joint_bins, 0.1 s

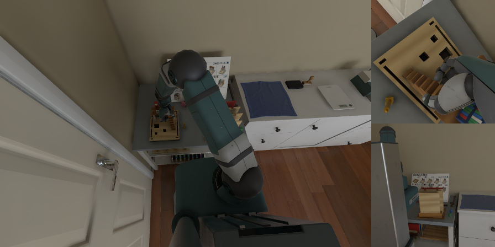R joints -31 51 99 27 -65, 485 224 862, 10 -58 -81, -5 81 -58, 19, tips 17 41 122, 23 75 100, 5 76 105. Torso joints 718. Base. Head -3 61. Camera 5 169 1651, 48 -3 -88, -6 -100 0

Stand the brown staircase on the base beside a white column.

128 129 128 127 128 12 128 128 128 128 128 128 128 128 128 128 128 128 128 128 128
